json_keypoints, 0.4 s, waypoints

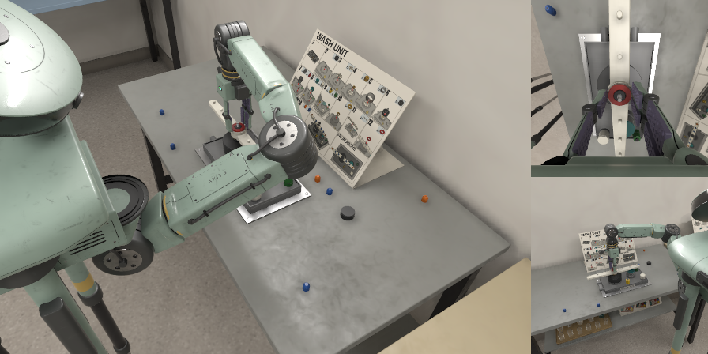R 612 277 140, 0 0 -100, 100 -1 0, 39. Base. Camera 214 -572 824, 36 63 -69, 87 -50 0
{"arm": {"points": [612.5, 276.5, 260.1, 582.9, 276.8, 140.1, 642.1, 276.4, 140.0]}, "base": [0.0, 0.0, 0.000]}

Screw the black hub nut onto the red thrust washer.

{"arm": {"points": [613.2, 273.8, 270.1, 580.3, 273.1, 150.1, 646.2, 274.7, 150.0]}, "base": [0.6, 0.4, 0.000]}
